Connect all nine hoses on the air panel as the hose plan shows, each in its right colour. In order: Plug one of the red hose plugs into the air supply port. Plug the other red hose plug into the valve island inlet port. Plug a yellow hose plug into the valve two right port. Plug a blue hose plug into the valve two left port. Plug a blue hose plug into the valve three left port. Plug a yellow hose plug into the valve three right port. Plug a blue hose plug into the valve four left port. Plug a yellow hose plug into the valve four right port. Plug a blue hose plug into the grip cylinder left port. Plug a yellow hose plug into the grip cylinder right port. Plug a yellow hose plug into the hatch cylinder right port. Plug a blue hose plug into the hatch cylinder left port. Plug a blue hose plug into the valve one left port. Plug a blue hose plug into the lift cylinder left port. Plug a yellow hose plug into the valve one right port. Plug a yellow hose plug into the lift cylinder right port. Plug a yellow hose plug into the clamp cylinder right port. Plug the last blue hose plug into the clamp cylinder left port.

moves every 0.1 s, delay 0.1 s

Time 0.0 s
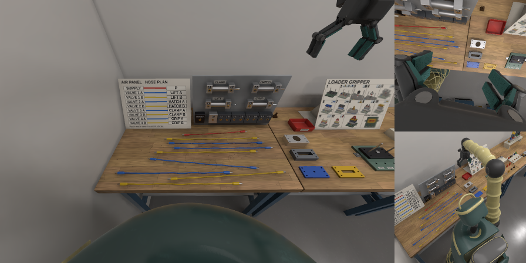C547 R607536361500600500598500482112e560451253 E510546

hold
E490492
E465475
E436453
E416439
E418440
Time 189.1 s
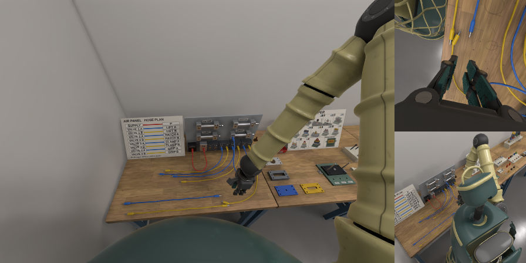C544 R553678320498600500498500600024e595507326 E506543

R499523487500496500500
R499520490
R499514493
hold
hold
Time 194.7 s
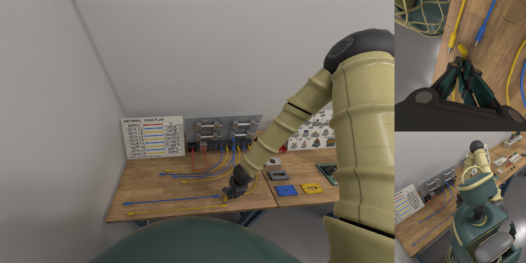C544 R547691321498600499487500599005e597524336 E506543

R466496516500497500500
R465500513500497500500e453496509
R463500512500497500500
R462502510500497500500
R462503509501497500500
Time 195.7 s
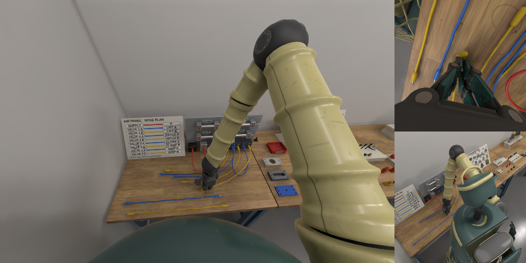C544 R514694333498600499477500597005e551521342 E506543

R510515504
R514509504
R512504503
hold
R501500499
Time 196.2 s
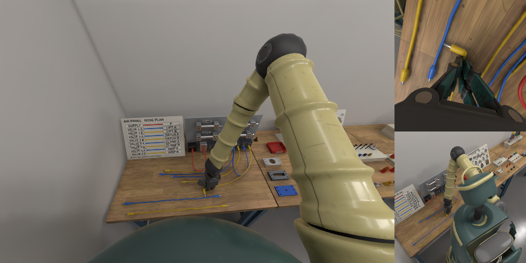C544 R518700335498600499476500597005e555528345 E506543

hold
hold
R500499500500500500514
R500500500500500500504
R499501500
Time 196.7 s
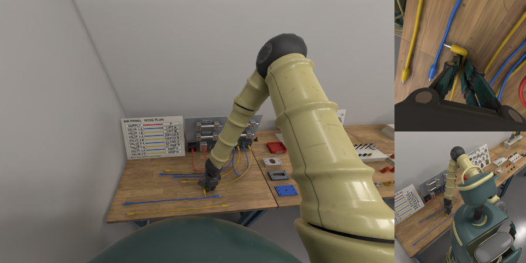C544 R519700335498600499476500597021e556528345 E506543

hold
R500500500500500500514
hold
hold
hold
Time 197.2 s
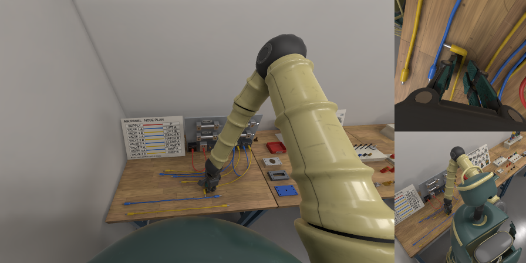C544 R519700335498600499476500597026e556528345 E506543

hold
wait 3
R500499500500500500516
hold
R500500500
hold
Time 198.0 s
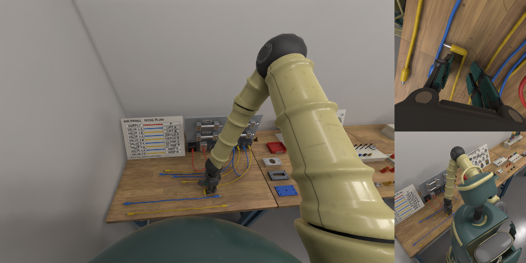C544 R519700335498600499476500597040e556528345 E506543

R499500500
R498500500
R497500499
R495500498500500500505
R494500498
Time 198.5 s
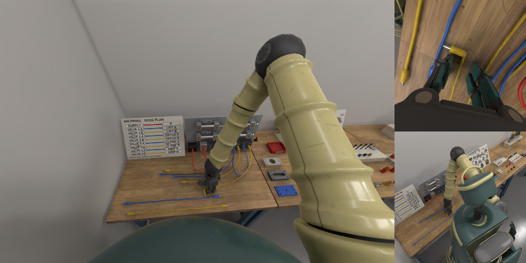C544 R518700335498600499476500597040e555528345 E506543

R494500499500500500495
R495500499500500500492
R495500498
R495500498500500500495
R495500499
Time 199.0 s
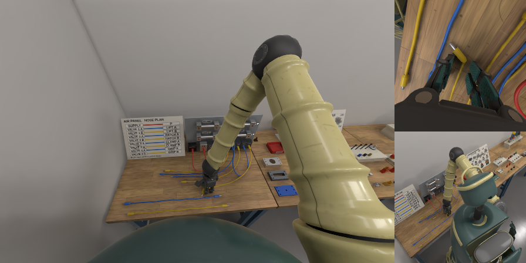C544 R515700334498600499476500597033e553528345 E506543

R495499499500500501494
R496499499
R497500499500500502497
R497500499499500503500
R498499500499500503500
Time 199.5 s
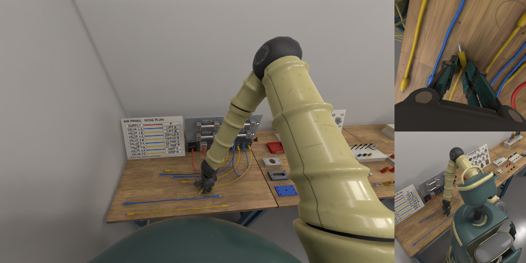C544 R513700334496600499476500597022e554529346 E506543

R499499500
hold
hold
R500500500500500500497
R501501500500500500507
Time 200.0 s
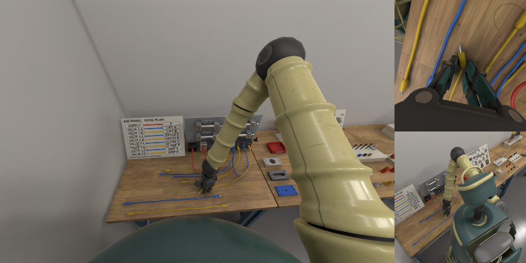C544 R513700334494600498476500597022e556529346 E506543

R502501501500500500490
R501500501500500500495
hold
hold
hold
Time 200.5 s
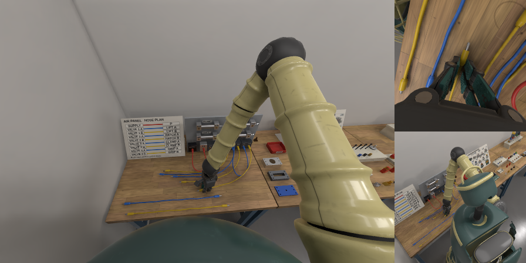C544 R513700334494600498476500597015e556530346 E506543

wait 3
R500500499500500500504
hold
R501501500500500500481
hold
hold
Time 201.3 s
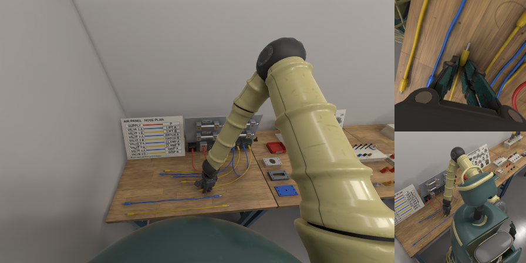C544 R513700334494600498476500597018e557530346 E506543

hold
hold
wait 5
R499491500
R500481500500501500500
R502472500500504500500e491468484
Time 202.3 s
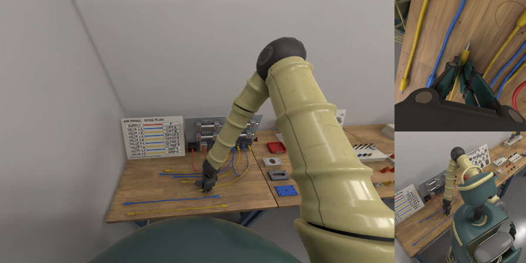C544 R513699334494600498476500597012e556528345 E506543

R504468500500508500500
R510464503500513501500
R517463507500516501500
R523464509499517502500
R527466511499517501500
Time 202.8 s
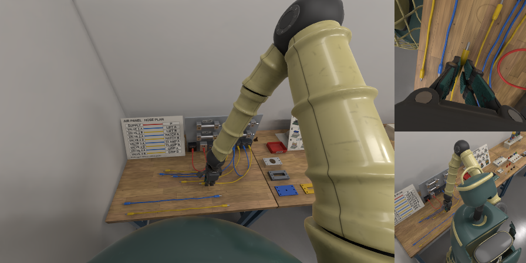C544 R518681335493600500494499600012e558508335 E506543

R529469512500517501500
R531473512500518501500
R531477512500518501500
R529478512500518500500
R530479512499518499500e544492479
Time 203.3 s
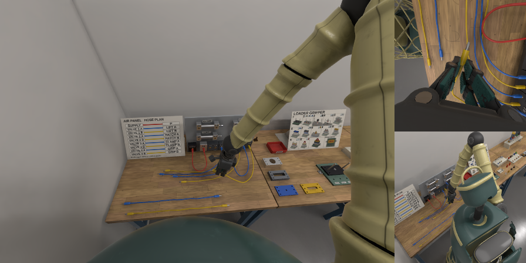C544 R533664342490599503527500596012e579495322 E506543

R532480512499518499500e543493478
R534482513500518500500
R534483513500518500500e532493477
R534484514500518499500
R533487514500517499500e523495481
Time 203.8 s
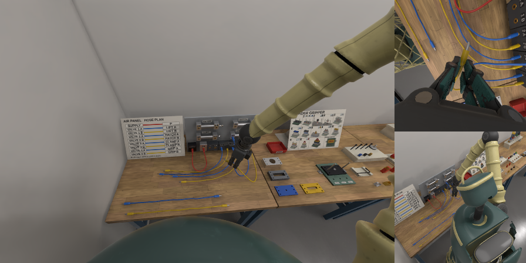C544 R551654348491599505559501581012e601491309 E506543

R532490515500517499500
R532494517500518499500
R531498518500518499500e511502494
R530501519500518500500
R530503520500518500500
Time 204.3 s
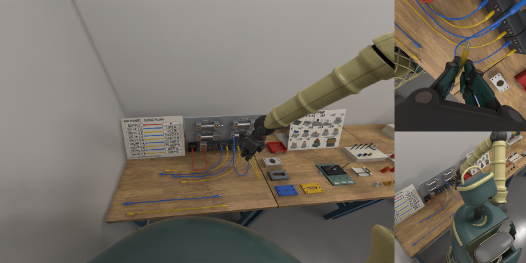C544 R569649357494600507582501557012e612490302 E506543

R530505522501518499500
R527507524501518499500
R521509526500517499500
R516512528500516499500e496513517
R511514531501515500500
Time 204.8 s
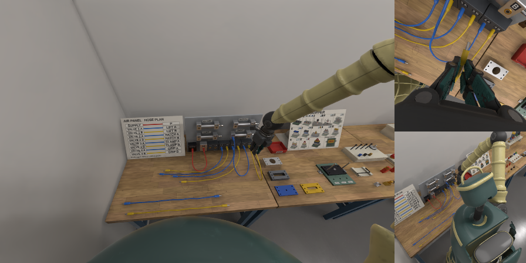C544 R585653369497600509596500526012e615495305 E506543

R507513531502512500500
R503510529502508500500
R500505523501504500500
R499502517501502500500
R499500509
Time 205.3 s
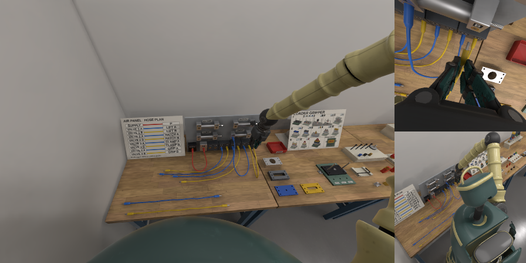C544 R589659385499599510600500507012e612503314 E506543

R499499504
hold
hold
hold
R500500500
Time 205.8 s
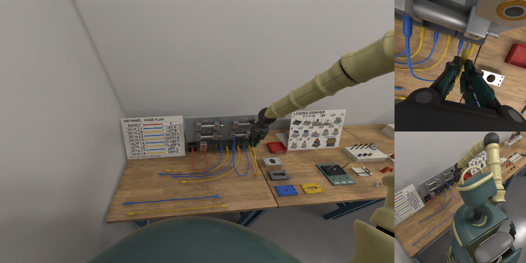C544 R588659388499599511600500507012e612504315 E506543

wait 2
R500499501
R501499502
R501499503
R500500503
R499500503
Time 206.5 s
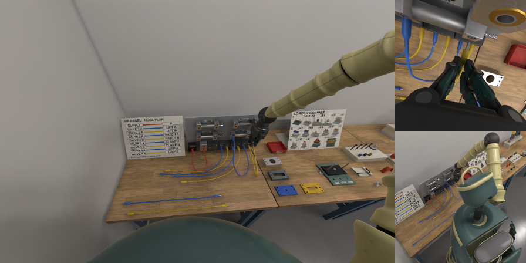C544 R589659389499599511600500507012e612504315 E506543

R499499503
R499499503
R500500502
R500500502
R499500502
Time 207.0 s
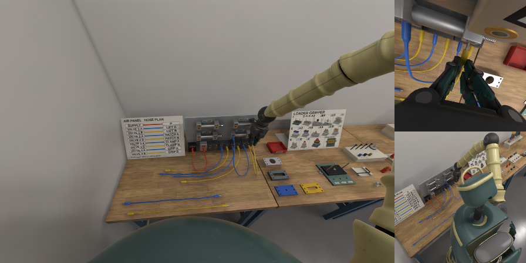C544 R589659390499599511600500507012e612505316 E506543

R499499502
R499499502
R499500503
hold
R500500502
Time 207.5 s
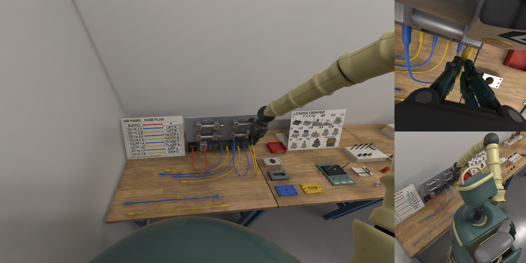C544 R588658391499599511600500507012e612505316 E506543

hold
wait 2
R499500502
R499500503
hold
R499500503
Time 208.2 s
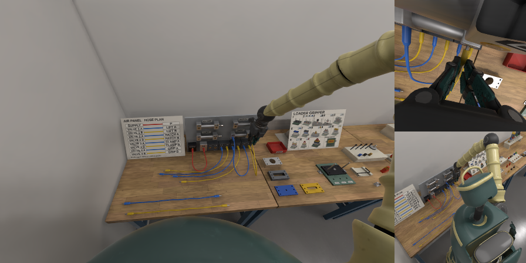C544 R588658392499599511600500507012e612505316 E506543

R499500503
R499500504
R499500504
R499500505
hold
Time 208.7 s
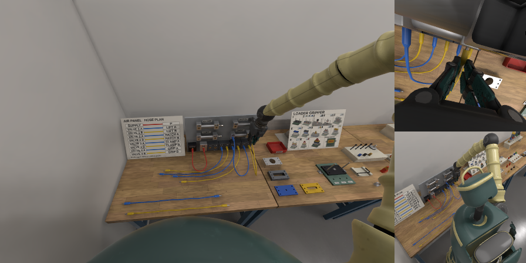C544 R588658393499599510600500507012e612506317 E506543

R499500505
R499500506
R500500507
hold
R499500507
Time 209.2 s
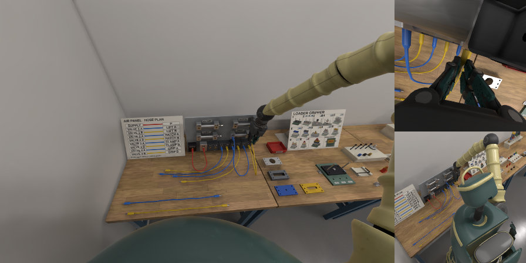C544 R588658393499600510600500507012e612507317 E506543

R499500507
hold
hold
hold
R500501502
R500501500
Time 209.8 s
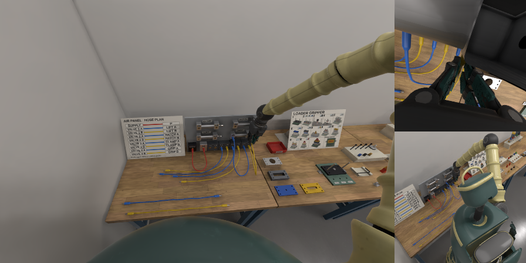C544 R588658394499599510600500507012e612507318 E506543

R500500498
R500500497
hold
hold
hold
R499500498500500500515
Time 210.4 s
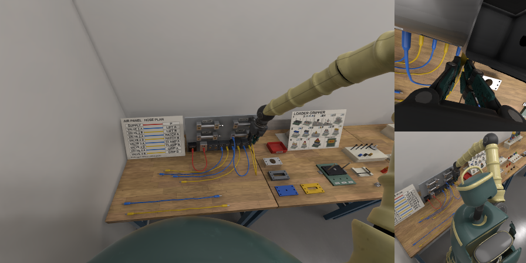C544 R588658393499599511600500507012e612506317 E506543

R499500500500500500512
hold
hold
hold
hold
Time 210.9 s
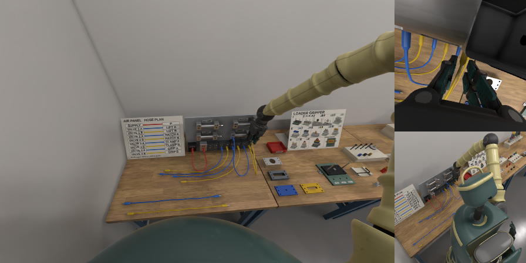C544 R588658394499599511600500507024e612506317 E506543

R500498499e503501499
R500496498
R500492497
R500487496
R500480493
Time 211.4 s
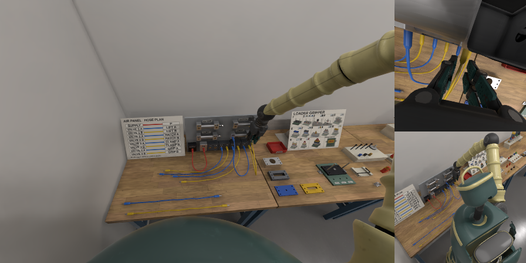C544 R588657393499599511600500507024e613505315 E506543

R500478491
R500486493
R500495498
hold
hold
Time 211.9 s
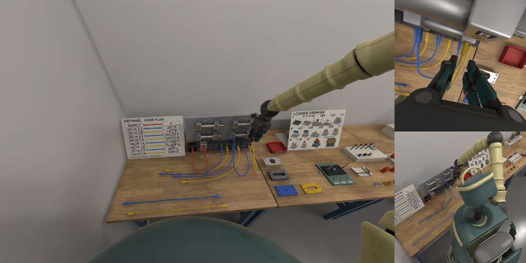C544 R589649390499599511600500507024e614500310 E506543

R492497492499497499500
R484493484499495499500e497492495
R476490478498493500500
R472490474498492500500
R468493472497490499500
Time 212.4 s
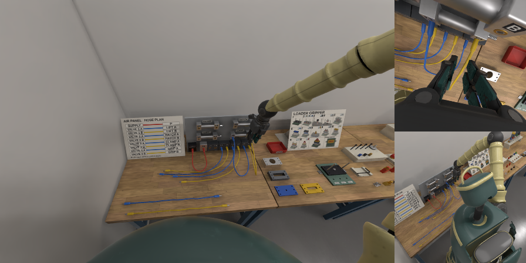C544 R583647384499600509599500513024e613497308 E506543

R464494475497489500500
R461497480498487500500
R461500484499486500500
R458503487499485500500e484500509
R456505489499485500500
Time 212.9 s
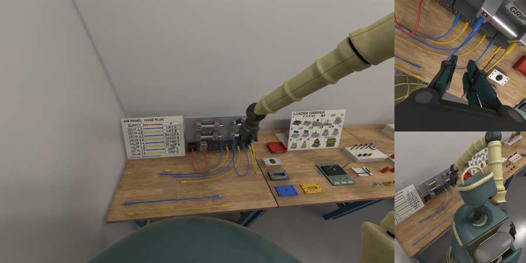C544 R563645372498600506594500535024e603491308 E506543

R454507490500485501500
R453508491500484501500
R452509492500484500500e475508518
R452511493500484500500
R452513495500484501500
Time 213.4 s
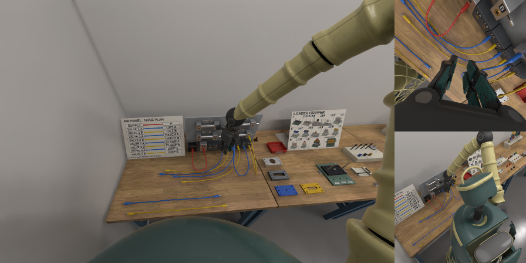C544 R538648367497600505579499561024e589492316 E506543

R453513496500485501500
R453514496500484501500
R452514496500484501500e473517519
R453514497500485500500
R456514499500485500500
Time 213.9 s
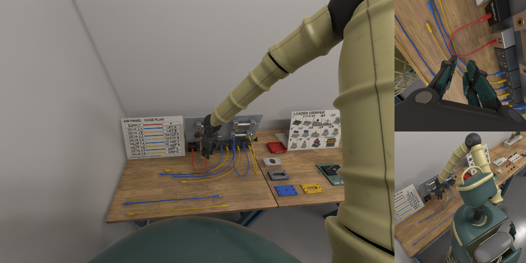C544 R512656365495600503557500582024e573499327 E506543

R457515499500486501500e476520517
R458516499500488501500
R459518498500488501500
R458520499500488500500e470524515
R458523499501489500500
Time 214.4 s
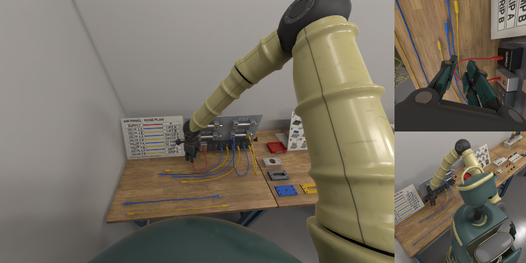C544 R488665364495600501535501594024e557510336 E506543

R459525500501489501500
R460525500500488501500e474531514
R462526500500488501500
R465525501501490501500
R469522501501491500500e478527508
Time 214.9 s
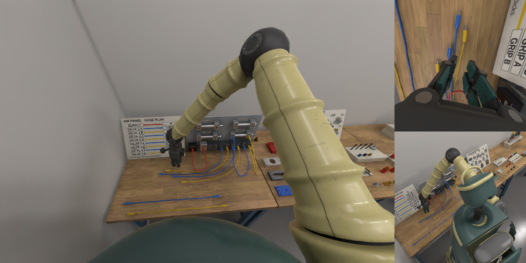C544 R466678364494600500513501599024e541526344 E506543

R477516501500493500500
R486512501500495501500
R494505501501498501500
R498501500
hold
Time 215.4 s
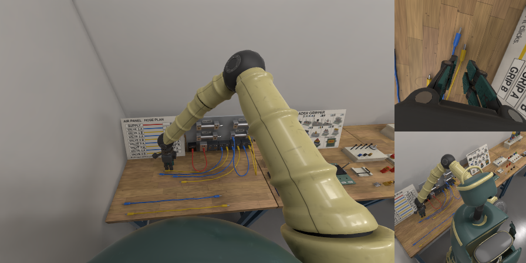C544 R455687365494600500502501600024e533537346 E506543

hold
hold
hold
hold
R501500500
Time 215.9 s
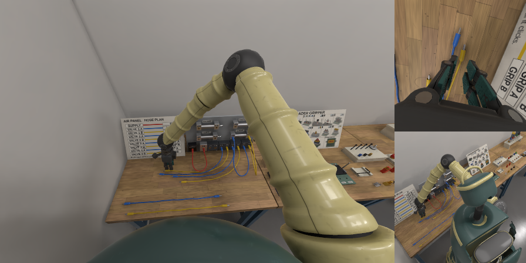C544 R455687365494600500502500600024e533536346 E506543

hold
hold
hold
R500503501500499500500
R501507502
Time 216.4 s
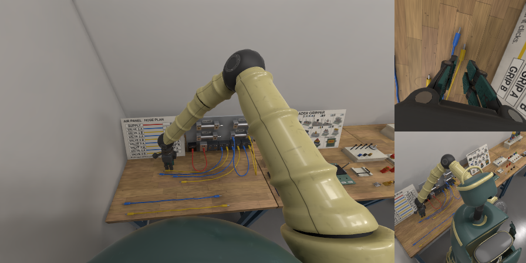C544 R455687365494600500502500600024e533536347 E506543

R503511502500498500500
R503513502500497500500
R502515502
R501514502500499500500
R500510500500499500500
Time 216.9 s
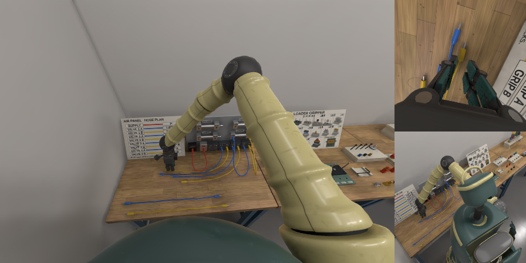C544 R456692366494600500498500600024e533541348 E506543

R500507500
R500503500
hold
hold
hold
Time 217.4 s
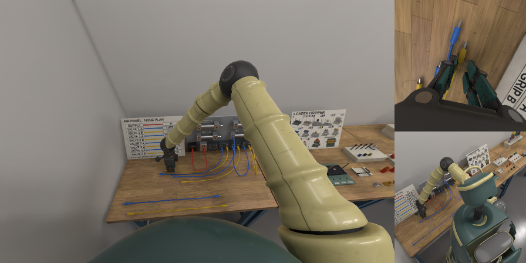C544 R457696366494600500497500600024e532544349 E506543

R500501500
R500503500
R500505500
R500505500
R500504500
R500504500
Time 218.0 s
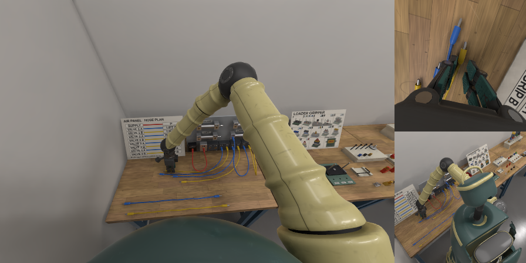C544 R457698366494600500497500600024e531545349 E506543

R500503499
R500503499
hold
R500501500
hold
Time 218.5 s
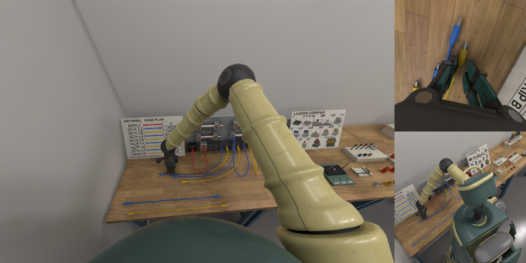C544 R457700366494600500497500600024e531546349 E506543

hold
hold
R499500499500500500492
R499500498500500500476
hold
R500501499
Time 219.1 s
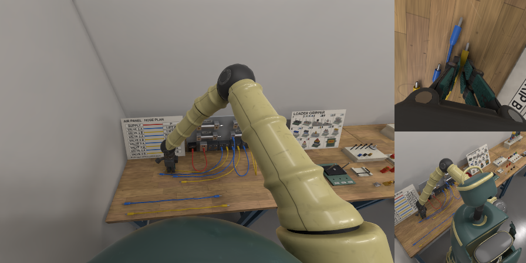C544 R456700366494600500497500600012e530546349 E506543

hold
hold
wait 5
R500492500e504496500
R500481500
R501472499500501500500
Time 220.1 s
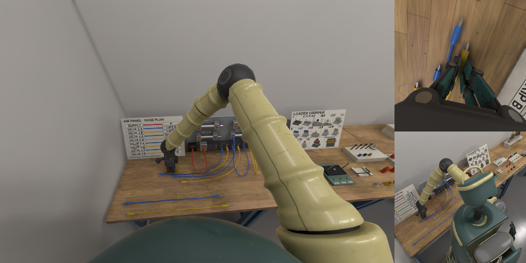C544 R456700366494600500497500600012e531545349 E506543

R503467497500503501500e513475494
R507464492500505501500
R512463488500506501500
R516462485499506502500e521464488
R519463484499506501500
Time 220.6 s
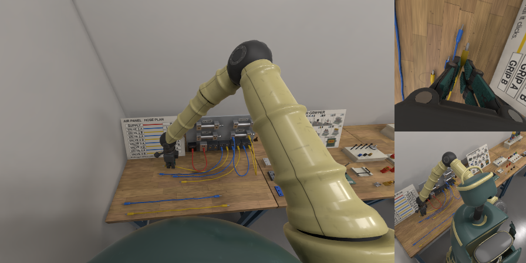C544 R459681363492600501504499600012e536529344 E506543

R522465486499507501500e523466485
R522466488499509501500
R523466489499510500500e524468483
R525466489500510499500
R527467489500510499500
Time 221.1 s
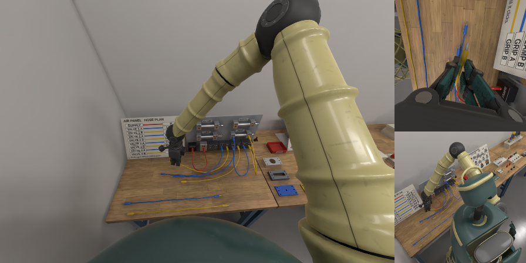C544 R471661355490599502519500598012e548509335 E506543

R529467488499511500500e528470478
R530469489499511500500
R531472491499511500500e530475478
R531475493500510499500
R533477494500511499500e529480477
